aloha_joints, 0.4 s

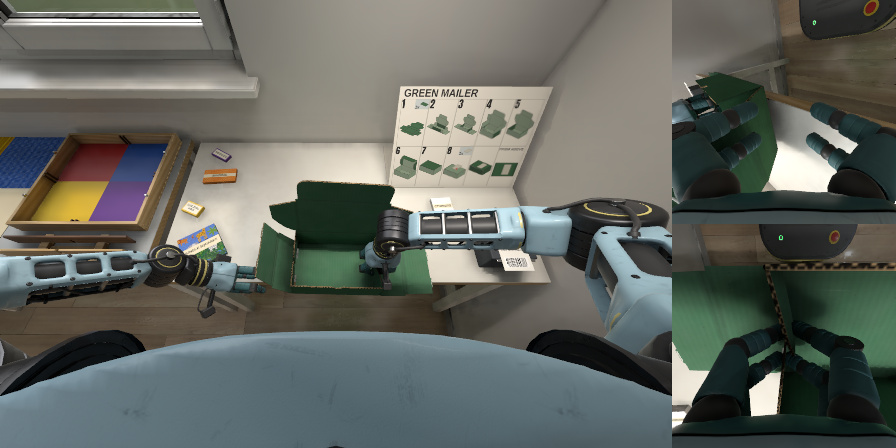R joints 59 39 -103 110 -127 69 171, 334 -112 813, 1 0 -100, 0 100 0, 0, tips 18 1 127, 19 14 128, -19 6 125, -19 -7 125. L joints 67 75 -125 112 -45 22 65, 281 195 834, 2 -69 -72, 14 71 -69, 47, tips 19 32 115, 19 -32 116, -19 -32 115, -19 32 116. Torso joints 792. Base. Head 0 62. Camera 116 1 1473, 47 0 -88, 0 -100 0
[1.164, 1.309, -2.181, 1.959, -0.794, 0.377, 1.134, 0.42, 0.019, 0.032, 0.115, 0.019, -0.032, 0.116, -0.019, -0.032, 0.115, -0.019, 0.032, 0.116, 1.023, 0.674, -1.802, 1.913, -2.211, 1.212, 2.983, 0.00, 0.018, 0.001, 0.127, 0.019, 0.014, 0.128, -0.019, 0.006, 0.125, -0.019, -0.007, 0.125, 0.792, 0.000, 0.000, 0.000, -0.001, 1.083]

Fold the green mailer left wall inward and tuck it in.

[1.324, 1.185, -2.179, 2.069, -1.307, 0.379, 1.917, 0.42, 0.019, 0.032, 0.115, 0.019, -0.032, 0.115, -0.019, -0.032, 0.115, -0.019, 0.032, 0.115, 1.018, 0.668, -1.807, 1.905, -2.216, 1.210, 2.984, 0.00, 0.018, 0.016, 0.117, 0.019, -0.005, 0.119, -0.019, -0.009, 0.116, -0.019, 0.008, 0.116, 0.793, 0.000, 0.000, 0.000, -0.001, 1.082]
